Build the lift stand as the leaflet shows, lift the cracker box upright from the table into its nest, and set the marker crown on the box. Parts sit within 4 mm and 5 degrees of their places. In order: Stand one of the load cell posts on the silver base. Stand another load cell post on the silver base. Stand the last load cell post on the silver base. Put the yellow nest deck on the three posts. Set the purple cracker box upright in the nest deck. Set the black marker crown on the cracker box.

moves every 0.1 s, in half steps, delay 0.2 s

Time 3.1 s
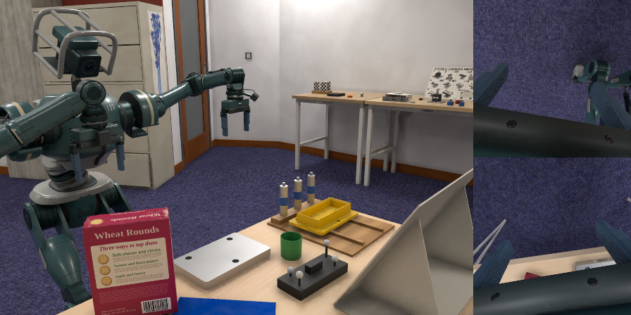C516 R408579501500600500567500574110e349556467 L498578627500600499432499426110e453535686

hold
R500496500 L500496500
R500486500e500486500 L500486500e500486500
R500474500e500472500 L500474500e500472500
R500462500e500462500 L500462500e500462500
R500452500e502456500 L500452500e502460500
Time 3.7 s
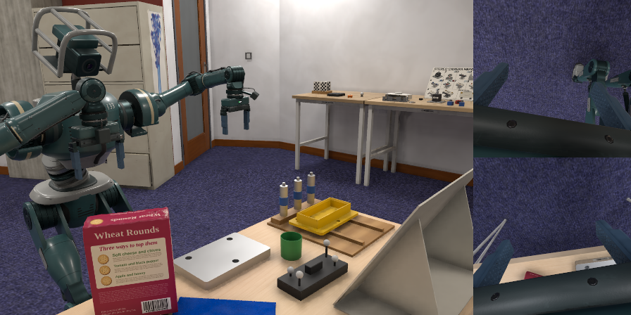C516 R408575501500600500567500574110e349553467 L498574627500600499432499426110e453533686

R500446500e502452502 L500446500e502456500
R500448500e502452500 L500448500e500454500
R500456500e500456500 L500458500e500456500
R500460500e500458500 L500460500e500458500
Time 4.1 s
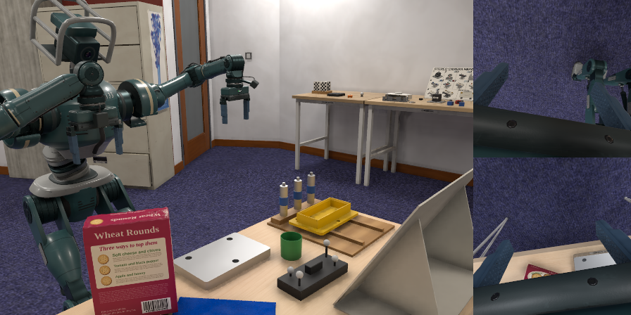C516 R408564501500600500567500574110e350542467 L498563627500600499432499426110e453523686

R500460500e500458500 L500460500e500458500
R500460500e500458500 L500458500e500456500
R500458500e500456500 L500458500e500456500
R500458500e500456500 L500458500e500456500
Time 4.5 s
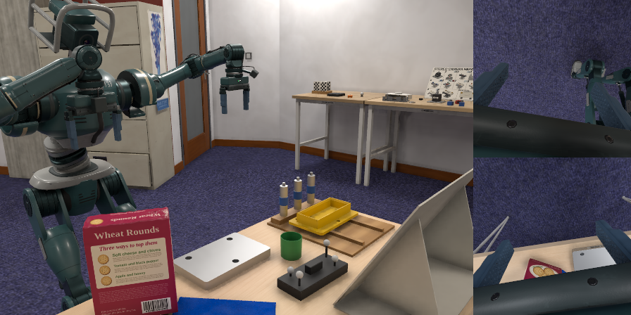C516 R408555501500600500568500574110e350533467 L498554627500600499432499426110e453514686

R500454500e500454500 L500454500e500456500
R500454500e500456500 L500454500e500456500
R500460500e500460500 L500460500e500458500
R500470500e498464498 L500470500e498458500
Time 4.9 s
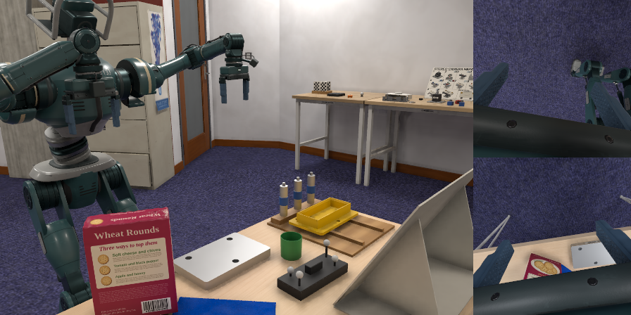C516 R408545501500600500568500574110e350523467 L498544627500600499432499426110e453504686

R500482500e496476499 L500482500e498470500
hold
hold
hold
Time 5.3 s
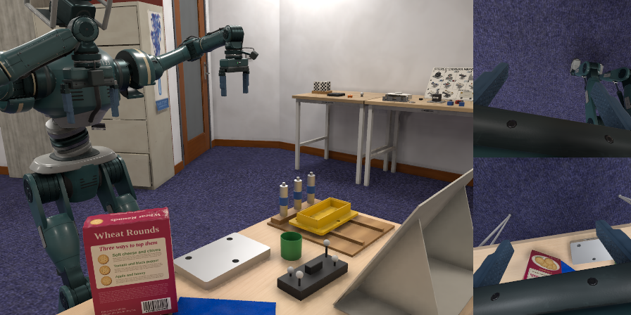C516 R408541501500600500568500574110e349518467 L498540627500600499432499426110e453498686

hold
hold
B502500500
B508500500
B518500500
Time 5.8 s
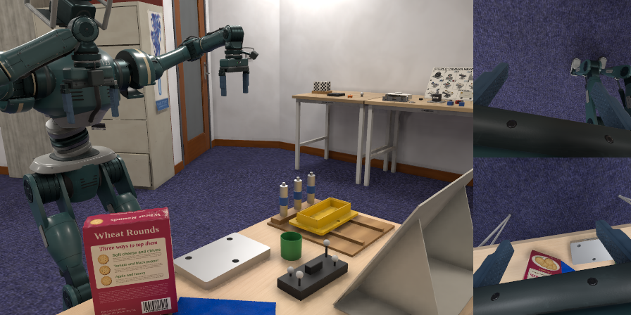C516 R408541501500600500568500574110e349518467 L498540627500600499432499426110e453498686

B529500500
B540500500
B548500500
B555500500
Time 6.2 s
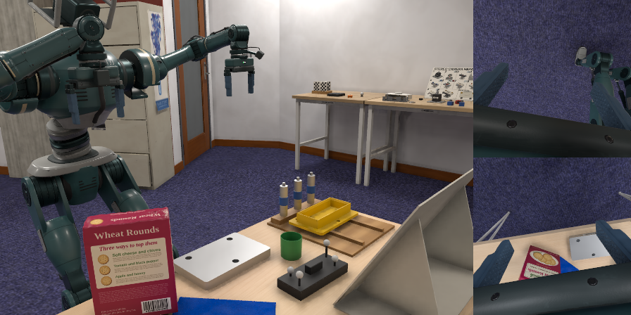C516 R417541493500600499567500574110e358518459 L506540619500600499432499426110e462498678

B561500500
B565500501
B566500501
B566500500
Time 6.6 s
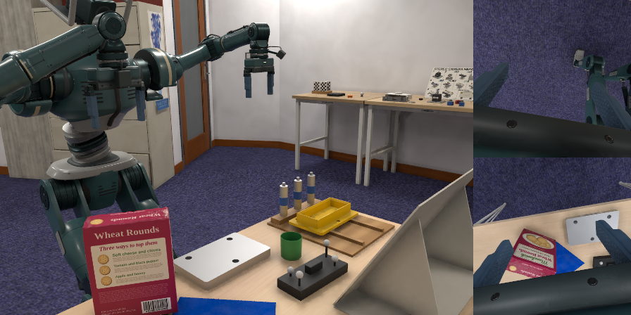C516 R436541476500600500567500574110e377518441 L526540601500600499433499426110e481498661

B565500500
B561500500
B557500500
B549500500
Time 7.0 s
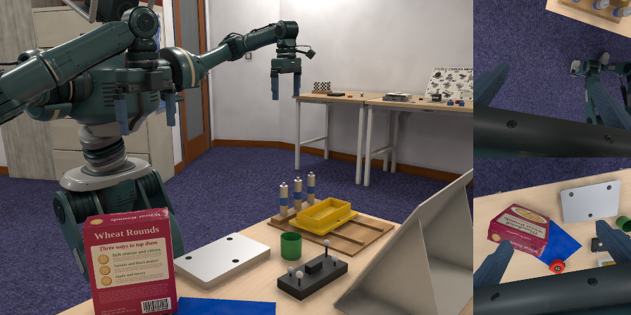C516 R457541456500600500567500574110e398518422 L547540582500600499433499426110e502498641

B542500500
B532500500
B522500500
B510500500
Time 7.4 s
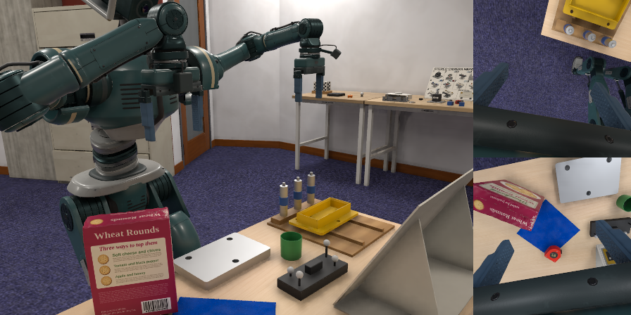C516 R471541444500600500567500574110e412518409 L561540569499600499433499426110e515498629

hold
hold
hold
hold
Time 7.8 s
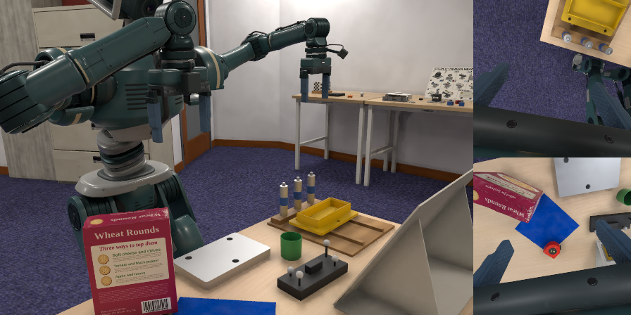C516 R472541442500600500567500574110e414518408 L562540568500600499433499426110e517498627

hold
hold
L500500500500500500496
hold
R498500500500502500500e494488499 L500502498500500500493
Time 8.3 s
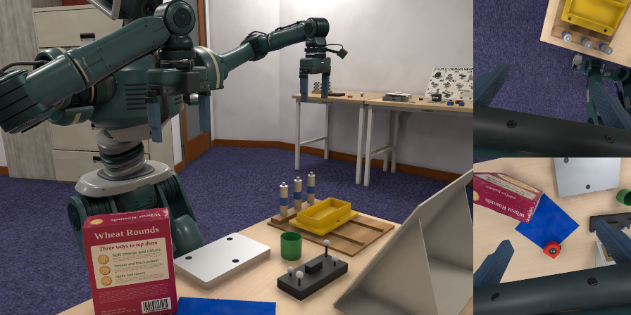C516 R473541442500600500567500574110e414518408 L562540568500600499433499426110e517498627

R498500498500506500500 L497504496
R498500498500508500500e487484499 L495506497500500500496
R495502497500510500500 L495508495e500496500
R495500497500512500500 L494508493500500500496
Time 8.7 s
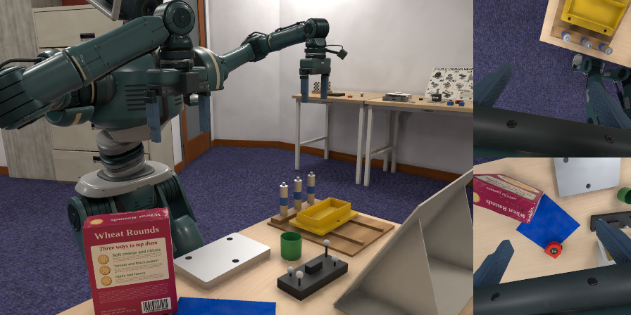C516 R472541442500600500570500571110e412516407 L562541567500600499433499426099e517500627

R493500497500516500500e487486497 L492510491
R491504496500518500500 L492516489500500500496e504506499
R493502495500520500500e479480498 L491514487
R491504496500522500500e475470499 L489518486500500500496
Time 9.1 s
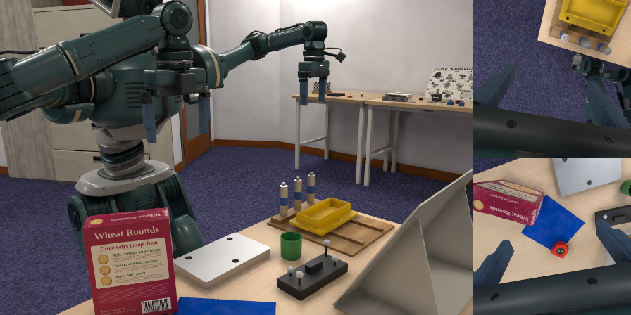C516 R471541441500600499578500563110e409513407 L560543566500600499433499426091e518498627

R489500494500526500500e473470499 L489518486
R487504495500528500500e475476499 L486520482500500500496
R486504493500530500500 L486524480
R486504493500534500500 L484526481500500500496
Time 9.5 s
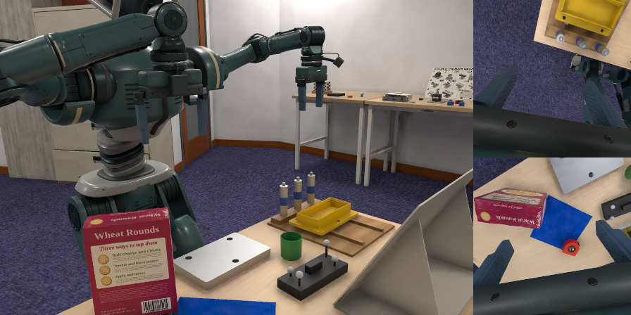C516 R469542440500600499588501547110e404507407 L558547562500600499433500426083e519500626

R486504493500536500500 L484526481
R486504493500536500500 L484526481498500500496
R484504493500536500500 L484528481
R484504493500536500500 L483528479500500500496
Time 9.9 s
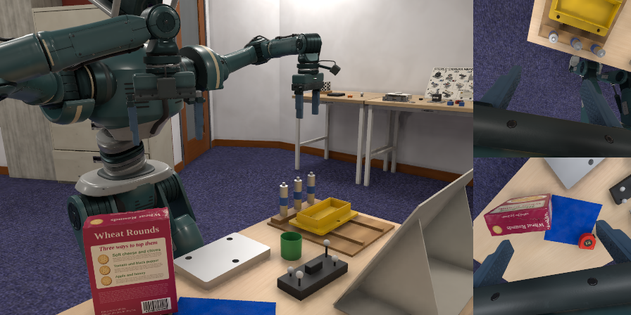C516 R466543439500600499597500522110e400507406 L554553558500600499433499426075e521502626

R486502493500536500500e478494501 L483526479
R486504493500536500500 L483528479500500500496
R484504493500536500500 L483528479
R484504491500536500500 L483526479500500500496
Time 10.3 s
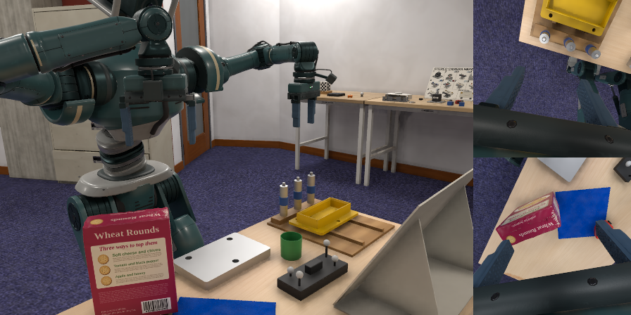C516 R463544437500600499600500495110e396506406 L551559554500600499433499426067e524508624

R484504491500534500500 L481526479
R484506493500536500500 L484528481500500500496
R484506493500536500500 L484528481
R486504493500536500500 L483528479500500500497
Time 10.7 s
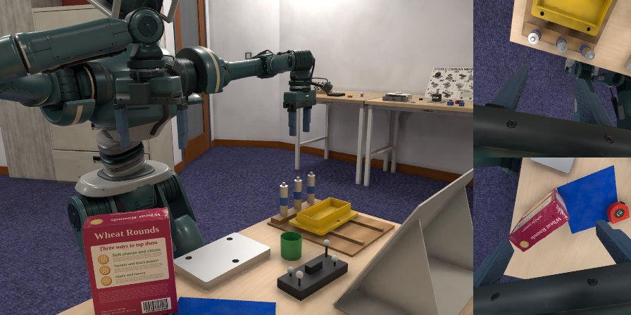C516 R459545435500600500595500468110e391507406 L547565549500600499433499426059e528517622

R486502491500536500500 L483526479
R486504493500536500500 L483526479
R484504493500536500500 L483526479
R484504493500536500500 L481528479
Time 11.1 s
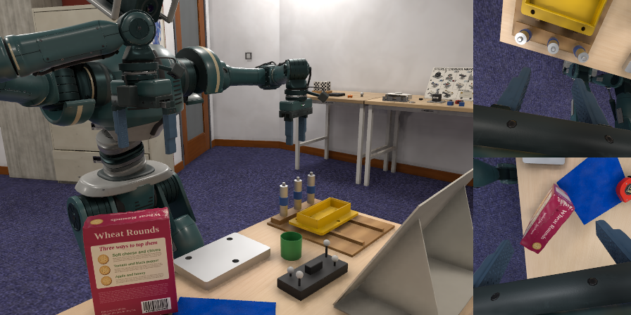C516 R456546433500600500583500444110e387508406 L543571545500600499433499426056e530527618

R484504491500536500500 L483528479
R486504491500536500500e480496504 L484528481
R486504493500536500500 L484526481
R486504493500534500500 L483526479
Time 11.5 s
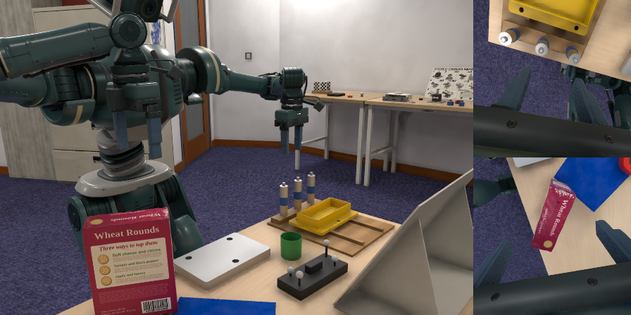C516 R453547431500600500564500423110e383508407 L540577540500600499433499426056e532536614

R486504493500530502500 L486524480
R486504493502528502500 L486522482
R489502494500528500500 L487520484
R489502496500524500500 L489518486
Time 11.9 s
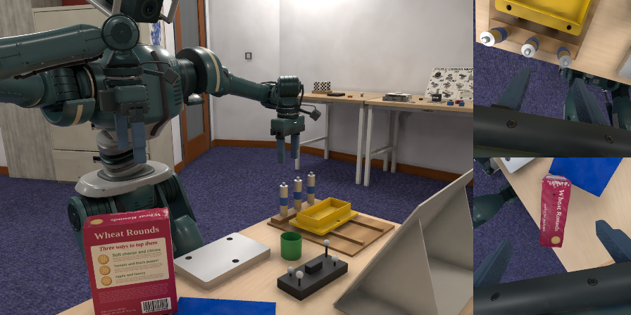C516 R450548430499600501544501410110e380508408 L536583536500600499433499426056e533543610

R491502496500520500500 L492516489
R493502495500518500500 L492514489
R493502497500516500500 L492512491
R493502497500514500500 L494510493
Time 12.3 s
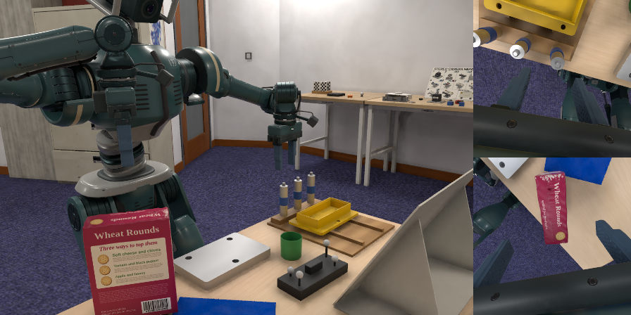C516 R448548429500600500528501404110e377509408 L534586533500600499433499426056e533547607

R495502497500512500500 L494510493
R498502498500508500500 L495506495
R498502500500506500500 L497504496
R498500500
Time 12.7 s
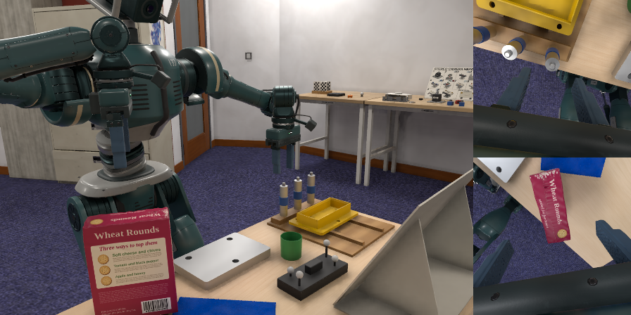C516 R447548428500600501520501402110e376509408 L533588532500600499433499426056e533549606

hold
hold
hold
L500508500500500500497
L500516500500500500495
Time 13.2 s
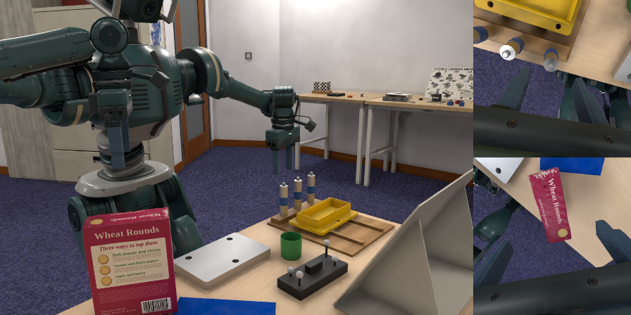C516 R447548428500600501518501402110e375509408 L533588532500600499433499426056e533549605

L500530502
L500542502500502500497
L500550502
L500554502
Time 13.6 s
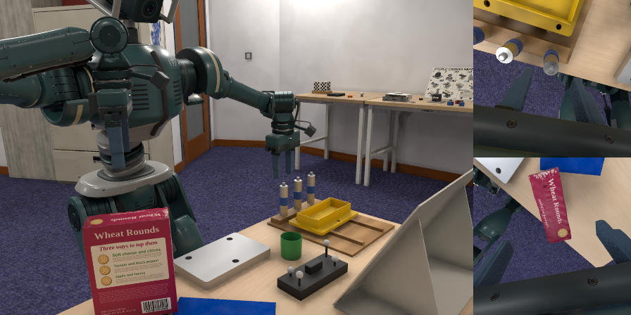C516 R447548428500600501518501402110e375509408 L533594532500600499432499426048e532550606

L500556502
L500554500
L500552500
L500546500500498500503
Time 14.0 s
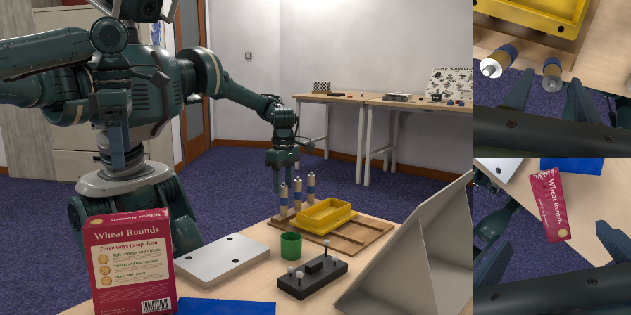C516 R447548428500600501518501402110e375509408 L533606532500600499432499427048e529553607

L498532500
L500518500500500500496
L502508500
hold
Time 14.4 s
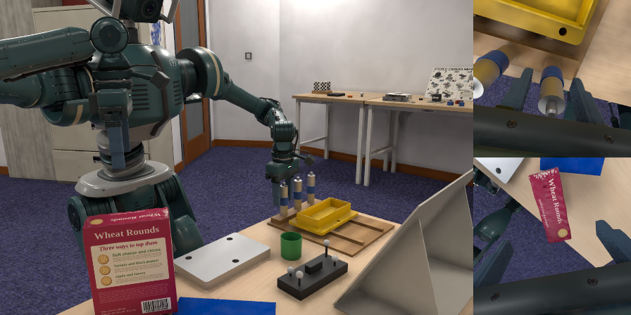C516 R447548428500600501518501402110e376509408 L533614532500600500433499426049e528556607

hold
L500500500498500500460
L500500500500500500460
L500500500500500500463
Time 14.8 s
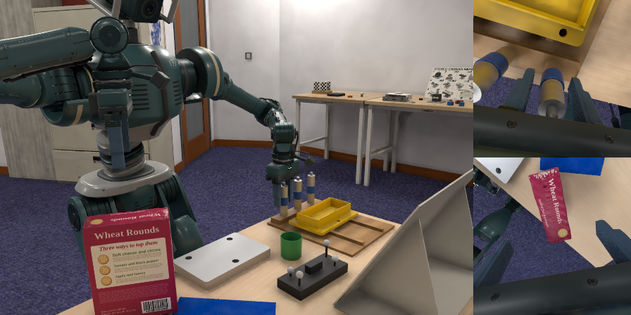C516 R447548428500600501518501402110e376509408 L533614532500600499433499426037e528556607

hold
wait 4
L500496500
L500490500
L500482500
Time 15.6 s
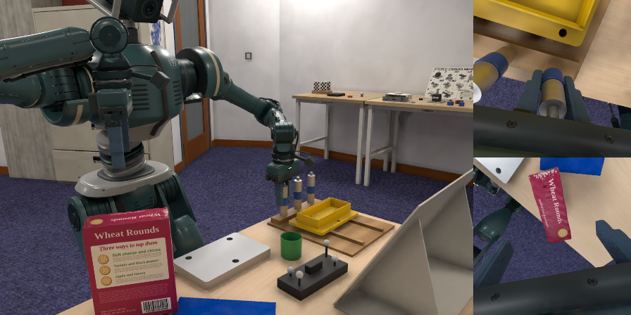C516 R447548428500600501518501402110e376509408 L533614532500600499433499426027e528556607

L500474500
L500464498
L497458496
L490454490
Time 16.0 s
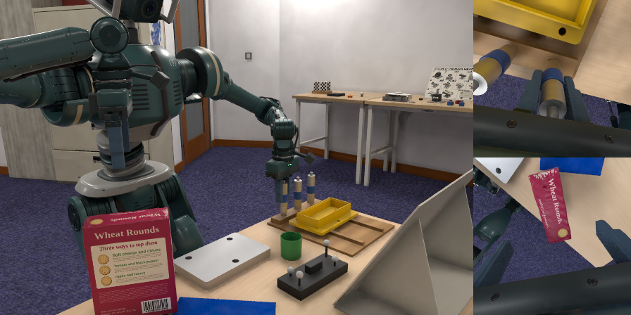C516 R447548428500600501518501402110e376509408 L533610532500600499433499426027e529554607

L479454480
L462468465
L450486453e506538442
L442496447e513528434
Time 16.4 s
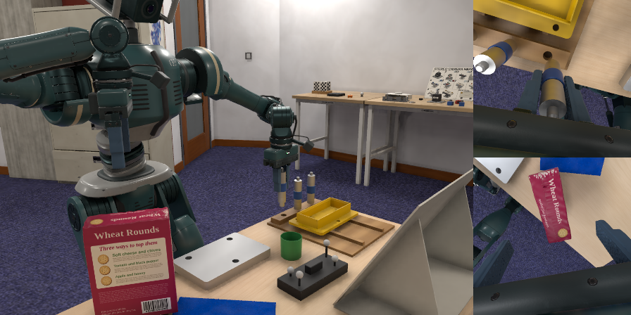C516 R447548428500600500518501402110e376509408 L530600529500600499433499426027e531556602

L442498445e520516428
L441500443e521512424
L439500441e518508421
L439500443e516502419
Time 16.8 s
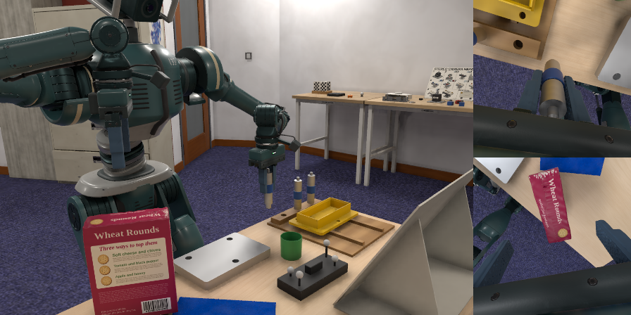C516 R447549428500600501518501402110e375509408 L517599517500600499433499426027e534561587

L439500443e513498416
L441500443e509496414
L439500443e506490411
L439500443e504484409
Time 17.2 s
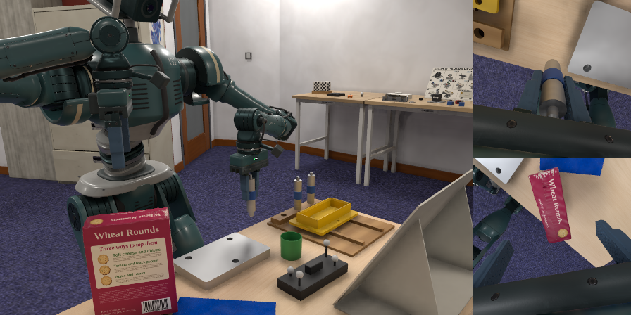C516 R447548428500600500518501402110e375509408 L504600505500600499433499426027e537561568

L439498441e499478408
L439498441e493474407
L439498443e484482411
L442498449
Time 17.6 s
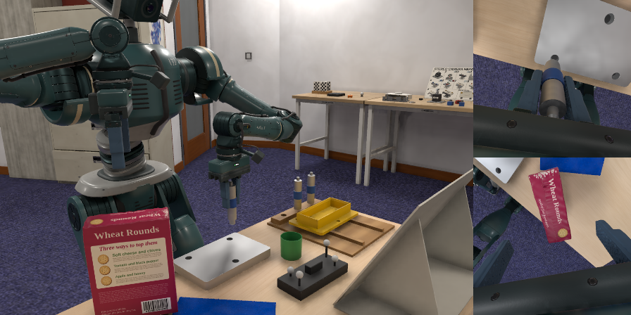C516 R447548428500600500518501402110e375509408 L491600492500600499433499426027e537557547

L444496448
L449496451
L454498456
L462500463
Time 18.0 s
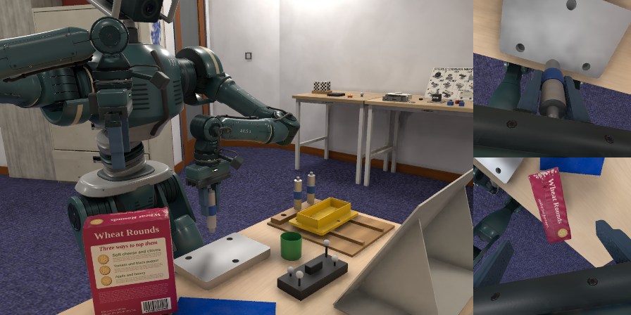C516 R447548428500600500518501402110e376509408 L479599481500600499433499426027e529557532

L467500468
L475498477
L480498482
L487500488
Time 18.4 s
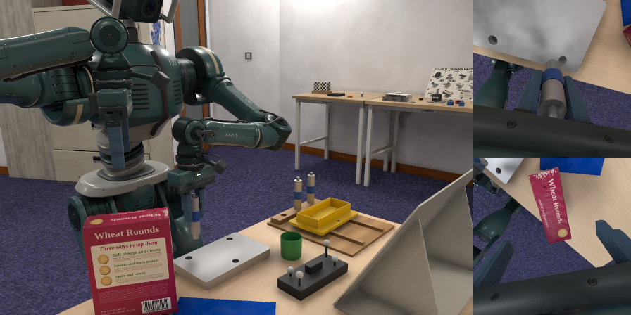C516 R447548428500600500518501402110e376509408 L471599473500600499433499426027e523558524

L493500493
L495500497
hold
hold
